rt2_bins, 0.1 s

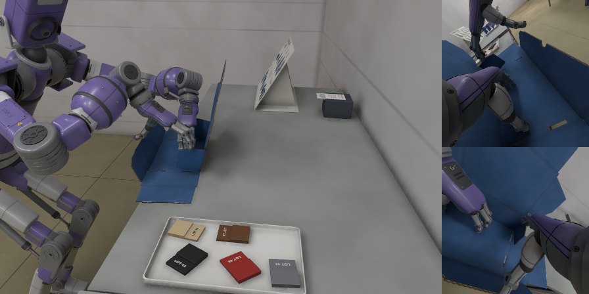R 551 -105 861, -5 0 -100, 100 -3 -5, 96, tips 15 -36 106, 21 130 107, 4 132 107, -12 131 104. L 575 44 795, 2 -1 -100, -13 99 -1, 89, tips 15 7 124, 21 -98 125, 3 -98 124, -13 -99 122. Base. Camera 849 -1053 1300, -13 90 -41, 99 14 1

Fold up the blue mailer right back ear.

0 123 127 125 128 125 129 0 128 128 128 128 128 128 128 128 128 128 128 128 128 128 128 128 128 128 26 128 128 128 128 128 128 128 128 128 128 128 128 128 128 128
